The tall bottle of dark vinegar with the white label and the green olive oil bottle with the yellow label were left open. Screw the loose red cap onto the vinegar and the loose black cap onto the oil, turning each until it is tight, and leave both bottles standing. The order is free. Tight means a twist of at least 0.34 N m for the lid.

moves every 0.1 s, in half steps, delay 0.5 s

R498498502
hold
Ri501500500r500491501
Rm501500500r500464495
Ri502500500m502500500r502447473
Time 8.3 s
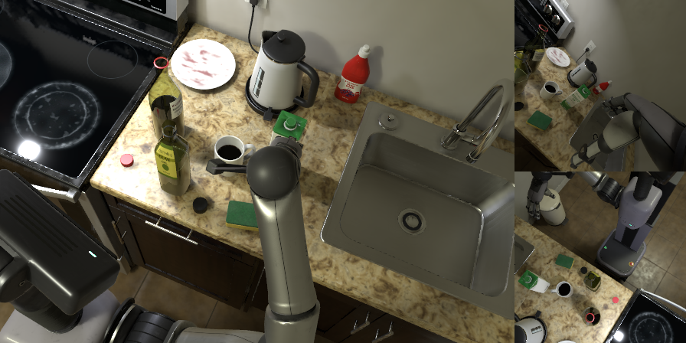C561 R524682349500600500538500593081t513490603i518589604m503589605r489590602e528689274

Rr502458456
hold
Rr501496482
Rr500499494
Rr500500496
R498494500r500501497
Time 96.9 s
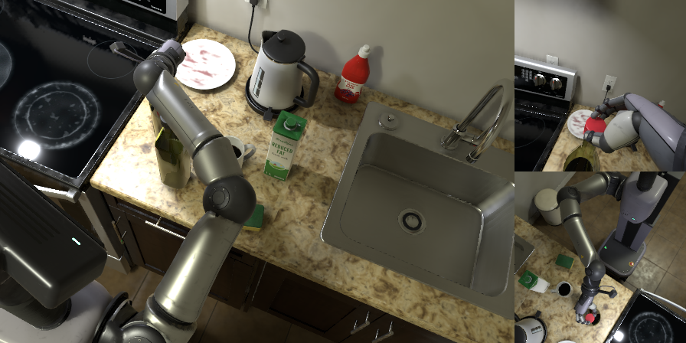C561 R464714438463580547565487575023t513521604i522552604m505560605r492536547e505684337

R498544510492534498500
R498544510492540498500e459502522
R498544510492542498500e454506525
R500544510492542500500
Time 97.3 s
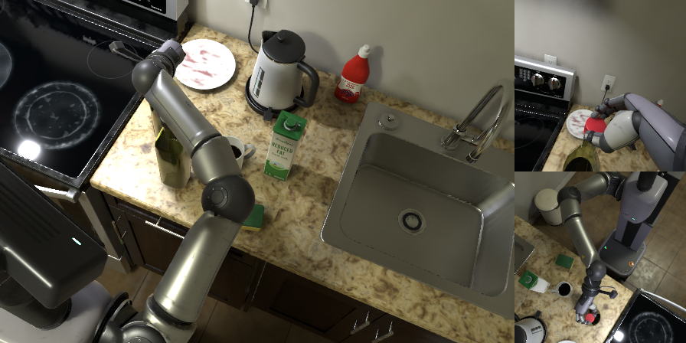C561 R464714438464581547566487574023t513521604i522552604m505560605r492536547e505684337

R500544510492538500500
R502544511492534500500
hold
hold
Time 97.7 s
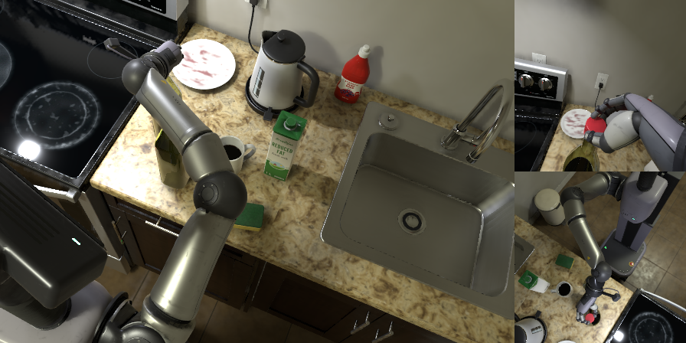C561 R464714438472581552577486562023t512521604i522552604m506560606r492536547e499682339

R502542509492508500500
hold
hold
hold
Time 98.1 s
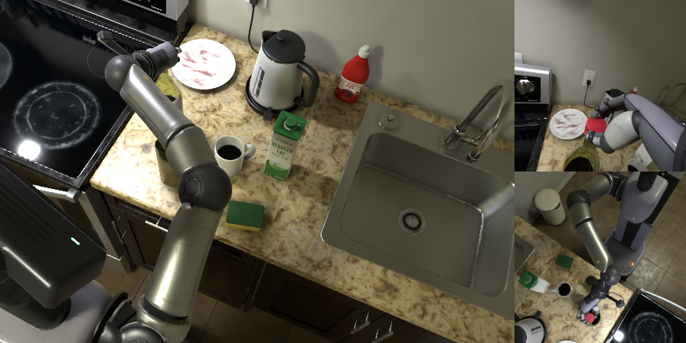C561 R464714438482581556587487547022t511522603i522552604m506561606r492536547e493682341

R500544510492510500500
R500544510490518500500
R500548510490526500500
R500552512490530500500
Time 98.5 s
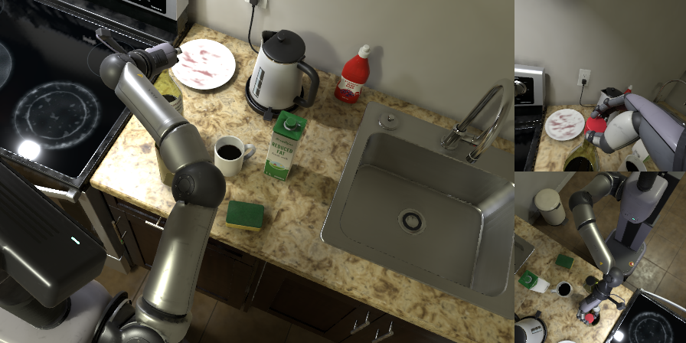C561 R464714438484581557589487544022t512522603i522553604m506561606r492536547e493682341

R500556512490536500500
R500556512490542500500
R500556512490546500500
R498554512491546502500
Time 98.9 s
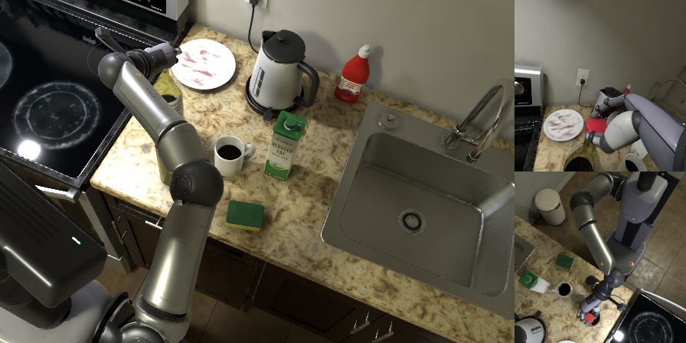C561 R464714438487581557591486540022t511522603i522553604m506562606r492536547e490682342

R496548509491540502500
R496542507493530503500
R497540505
R497540505493510505500
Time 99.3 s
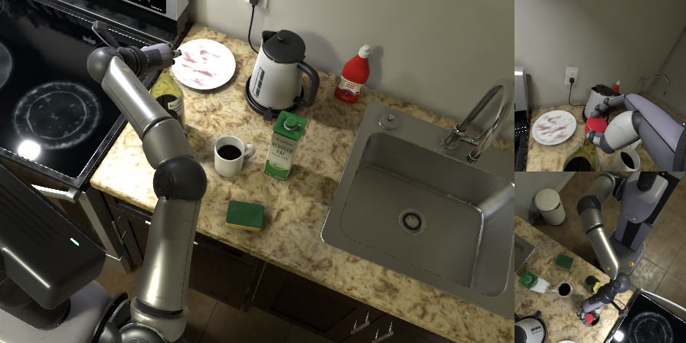C561 R464714439499581559596486522022t511523603i523553604m506563606r492536547e481684345

R497540505491506504500
hold
hold
hold
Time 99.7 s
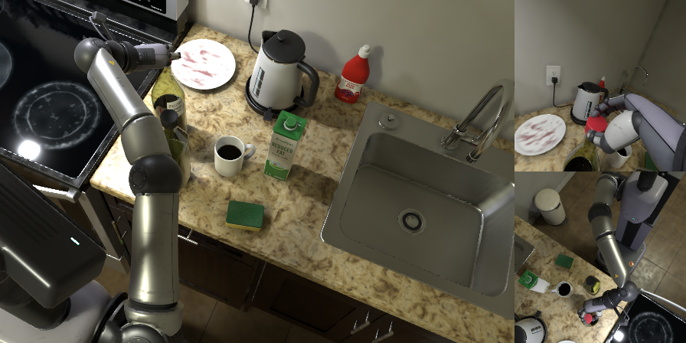C561 R465714439510581558599485504022t511524602i523554604m506564607r492536547e473687347

hold
R497530505495494503500
R497520504496488501500
R498510500498484502500e540484492
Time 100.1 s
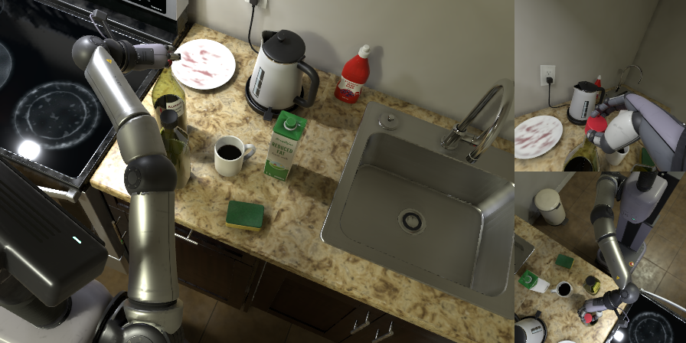C561 R465714439512581558599485500022t511524602i523554604m506564607r492536547e471688347

R498500498498482500500t504523491i496486495m499481493
R498500498t501508498i499495499m500493499
R498500498t499500500i501501500m500501500
Rt499499500i501502500m500502500
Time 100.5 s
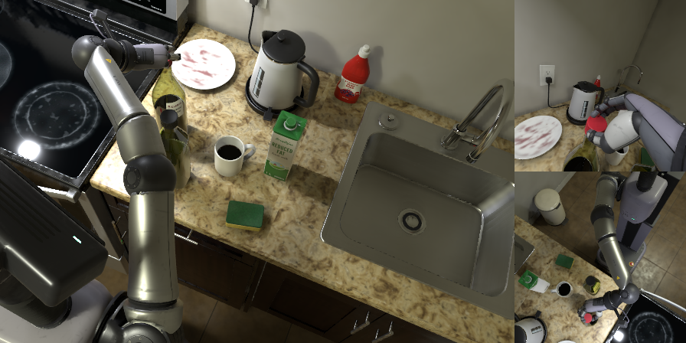C561 R465714439512581558599485501022t511524603i523554605m506563607r492536547e472687347

Rt499498500i500503500m500503500
Rt500496500i500504500m500504500
Rt500487500i501515500m500510498r500499504
Rt501486501i499519500m500510498
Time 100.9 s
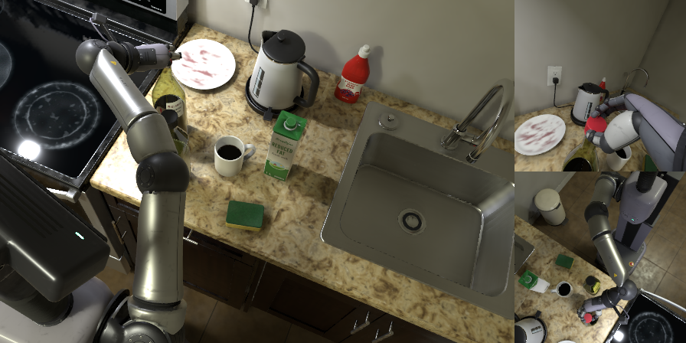C561 R465714439507581558598484510024t512523603i522554605m506564607r492536547e477684345

Ri498518499m500504499r500499505
Rt501495501i497505500m499498500r500499505
R498498498502498500500i498498501
R498498498502490500500
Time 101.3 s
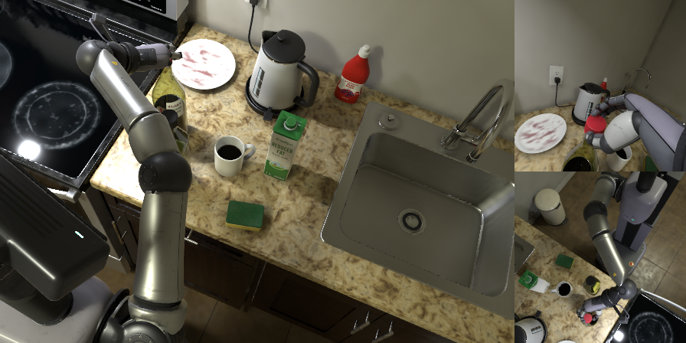C561 R465714438507581558598484510029t511521603i523557605m506568607r492536547e477684345

R500498498500478500500r500500501
R504498499500460502500r500500501
R508496500498446502500
R511494498497430504500e607488467
